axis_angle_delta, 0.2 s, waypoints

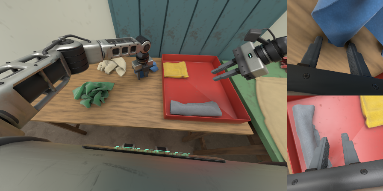R 414 -266 980, 14 50 -85, 99 -1 16, 24. L 538 50 812, 0 0 -100, 53 -85 0, 45. Base. Head 5 58. Camera 108 6 1268, 53 5 -85, 9 -100 0

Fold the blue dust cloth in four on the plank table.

right position: 0.1 0.0 0.0
left position: 0.0 0.0 -0.4; rotation: -0.89 -0.43 0.14 0.2; gripper: 4.5
base: 0.0 0.0 0.0
